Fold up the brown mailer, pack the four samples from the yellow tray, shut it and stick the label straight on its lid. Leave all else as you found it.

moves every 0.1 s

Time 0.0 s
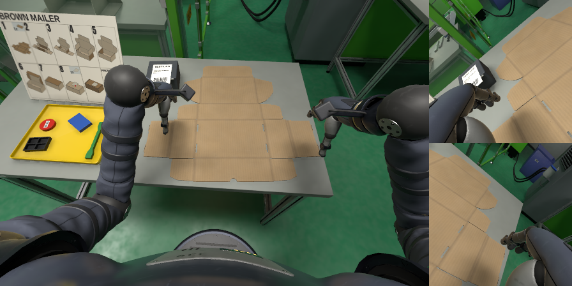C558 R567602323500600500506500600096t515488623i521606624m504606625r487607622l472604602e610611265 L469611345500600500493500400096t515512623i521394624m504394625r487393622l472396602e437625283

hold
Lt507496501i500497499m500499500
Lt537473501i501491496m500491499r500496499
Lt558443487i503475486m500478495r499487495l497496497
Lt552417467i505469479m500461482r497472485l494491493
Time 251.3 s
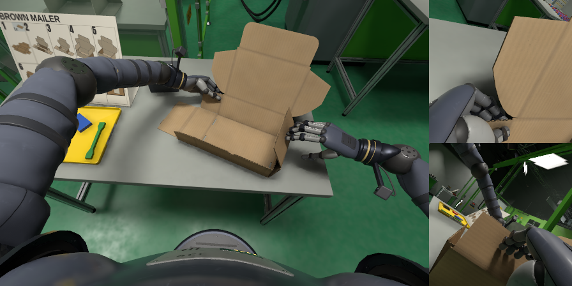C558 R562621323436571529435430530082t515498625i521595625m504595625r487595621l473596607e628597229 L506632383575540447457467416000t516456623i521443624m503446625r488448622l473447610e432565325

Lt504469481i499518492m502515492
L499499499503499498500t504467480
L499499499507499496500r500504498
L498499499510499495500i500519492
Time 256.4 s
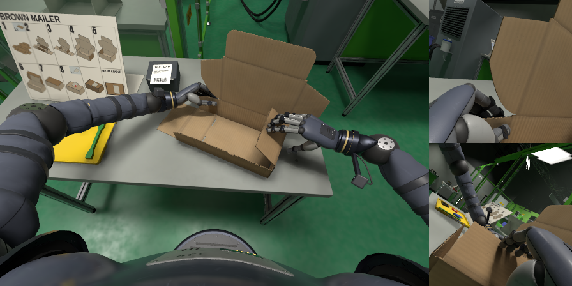C558 R550620329440575528432434532090t515494625i521599625m504600625r487600621l472599605e628598238 L502631375588539472458533415000t517454622i520441624m503448625r488453620l473447610e411583313

R493507504496500491500
R494507504495500490500
R495507503495500489500
R496507503495500489500t500503500i500498500m500497500r500498500l500499501
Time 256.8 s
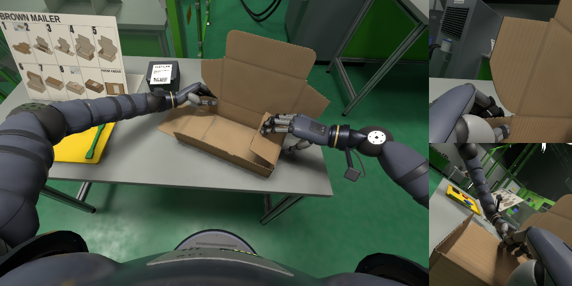C558 R548624330452585522423447536091t515494625i521599625m504601625r487600621l472599605e630592245 L502631375588539472458533415000t517454622i520441624m503448625r488453620l473447610e411583313

R496507503494500488500t500504501i500497501m500498500
R496507503494501488500t500504501
R497507502495501489500t500503500i500497500m500498500
R498506501496500491500t500502500i500498500
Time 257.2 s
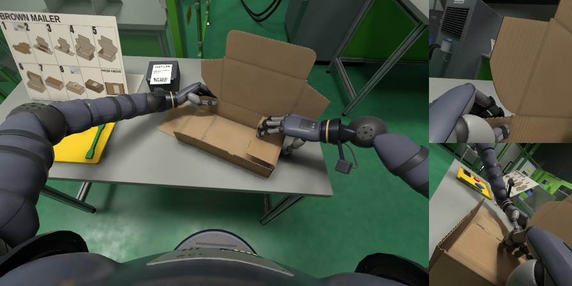C558 R547627330467593515416464541084t515498625i521597626m504599625r487598621l472597606e631589252 L502631375588539472458533415000t517454622i519441624m503448625r488453620l473447610e411583313

R500504501497500494500
Rt500501500i500498500m500498500
Rt500497499i500500499
Ri500500499 Lt494471483m502516490
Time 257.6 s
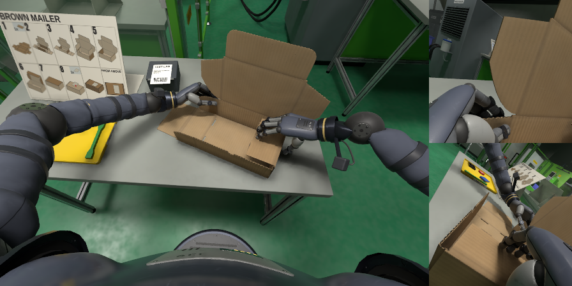C558 R547628330472595513414469541083t515500625i521597625m504598625r487598621l472597606e631589254 L502631375588539472458533415000t517454622i519441624m503448625r488453620l473447610e411583313

Ri500501500m499498501
R499502501t500502500i500497501m499495501r500497500l500499501
R498504501498500496500t500505501i500494501m500497501 Lm500514492
R498506501496500492500m500498500r500495500l500497501
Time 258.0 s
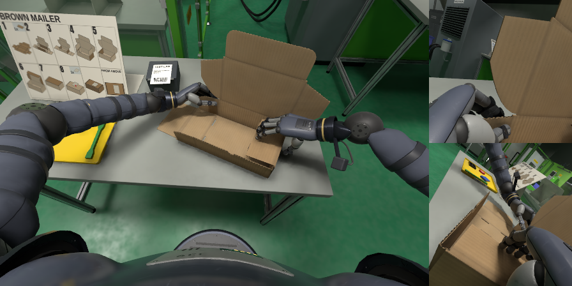C558 R547628330474596512414471542082t515499625i521595625m504597625r487596621l472595607e630590255 L502631375588540472458533415000t518455622i520442624m506448625r488453620l473447610e411583313

R499507501495500491500
R500507500496500491500t500502500m500499500r500495500l500497501 L500507497
R501507500496500492500
R500507500496500492500i500498500l500498501
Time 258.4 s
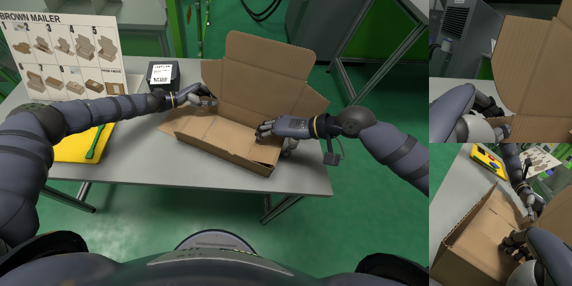C558 R547631330486599506411485543076t515502625i521593625m504595625r487591621l472592608e629590260 L502631375588540472458533415000t519455622i520442624m507447625r488453620l473447610e411583313

R501507500497500493500i500498500
R501506500497500494500r500499500 L500507498
R502506500497500494500
R502506500498500494500
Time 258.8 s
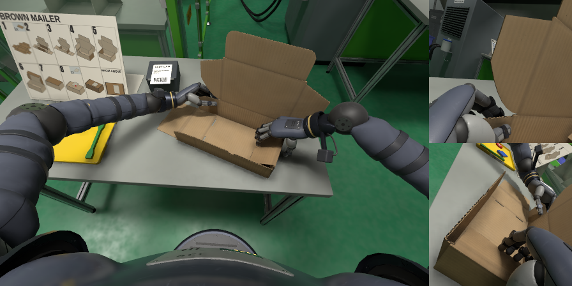C558 R548634330496600501410495544075t515503625i521591625m504595625r487589621l472591608e627591263 L502631375588540472458533415000t519455622i520442624m507447625r488453620l473447610e411583313

R502506500498500495500
R502505499498500496500
R502503500498500497500 Li500522490r501504498
hold
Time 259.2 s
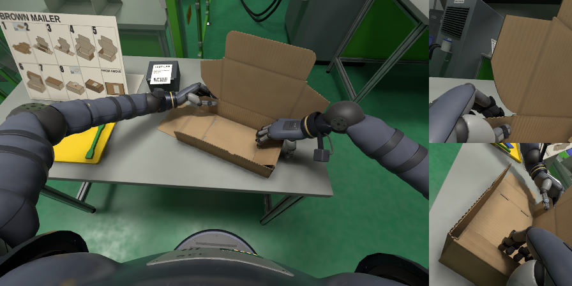C558 R549635329501600499410502544075t515503625i521591625m504595625r487589621l472591609e626592265 L502631375588540472458533415000t519455622i520442624m507447625r488453620l473447610e411583313

Rt500502500i500498500m500498500r500498500l500498501
R500501500
hold
Rt500502500i500497501m500499500r500498500l500499500
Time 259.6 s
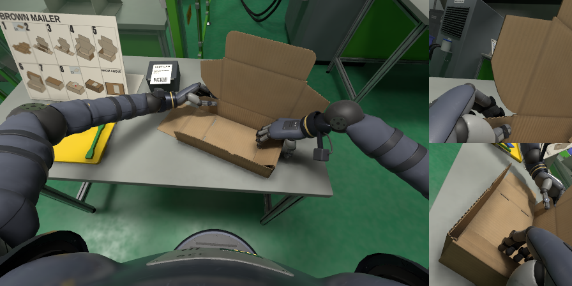C558 R549635329502600498410502544072t515504625i521590625m504593625r487588621l472589609e626592265 L502631375588540472458533415000t519455622i520442624m507447625r488453619l473447610e411583313

Rm500499500l500499500
Ri500497500
Rm500499500
Rt500501500m500499500
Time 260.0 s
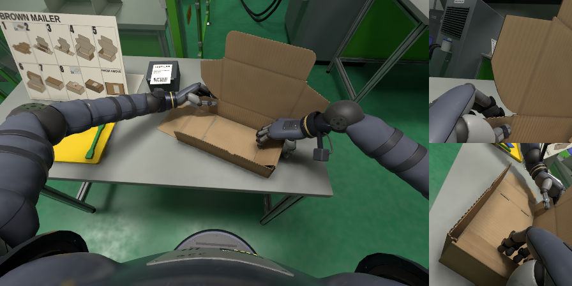C558 R549635329502600498410502544070t515506625i521588625m504592625r487586621l473585610e626592265 L502631375588540472458533415000t519455622i520442624m507447625r488453619l473447610e411583313

Rt500502500i500498500m500498500r500499500l499502499
Rr500498500
Lm498515491r501504498
Rt500502500i500497501m500498500r500498500l500502499
Rl500502498
Ri500497500l499502498
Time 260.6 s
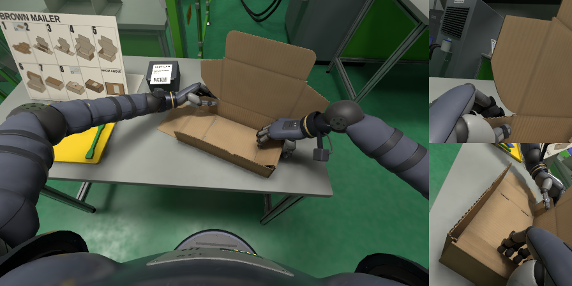C558 R549635329502600498410502544065t515508625i521587626m504590625r487585621l474582611e626592265 L502631375588540472458533415000t519455622i520442624m505448625r488453620l473447610e411583313

Rr500499500l499503498
Ri500497500m500499500r500498500l499502498
Rt500501500l500500499
Ri500496500m500499500
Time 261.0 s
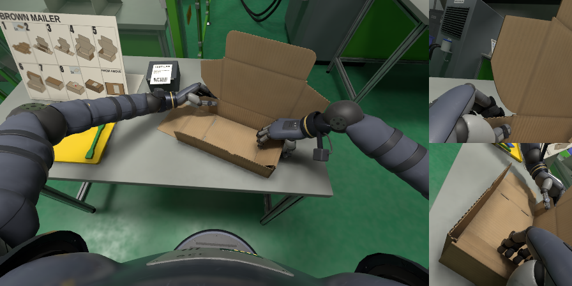C558 R549635329502600498410502544064t515509625i521587626m504589625r487584621l472585609e626592265 L502631375588539472458533415000t519455622i520442625m505448625r488453619l473447610e411583313

hold
Rt500497500i500501500m500499500r500503500l500501500
R500500501r500505500l500506500
R499500501501499501500t500499500i500501500m500498500r500499500l500504500
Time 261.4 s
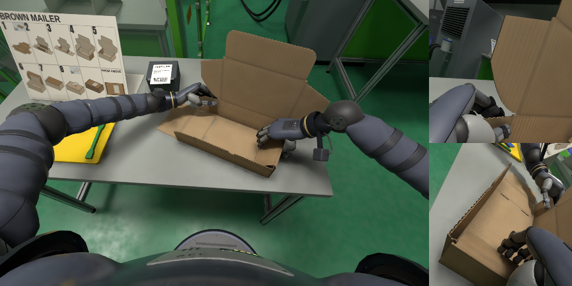C558 R549635329502600498410502544065t515507625i521587626m504588625r487586621l473586609e626592265 L502631375588539472458533415000t519455622i520442625m505448625r488453619l473447610e411583313

R498501501t500502500i500501500m500495500l500499500
R498501501t500504500m500499500r500495500l500494500
R499501500t500501500i500499500r500498500l500497500
R502501499500500501500t500504500i500496500m500499500
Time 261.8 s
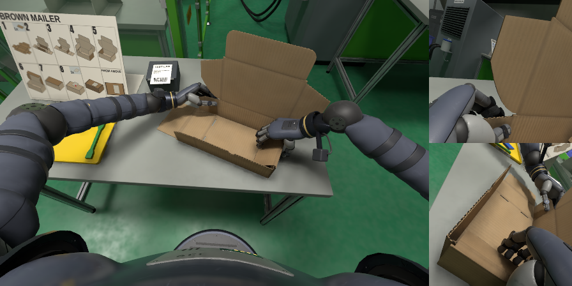C558 R548635329501600499410501543062t515510625i521588626m504587625r487582621l473583609e626592265 L502631375588539472458533415000t519455622i520442625m505448625r488453619l473447610e411583313

R504502499r500499500 Lm500516491
R505502499500500501500t500504500i500496500m500497500l500499500
R505501498t500504500i500495500m500496500l500497500
R504501498t500504499i500495500m500495499l500496500
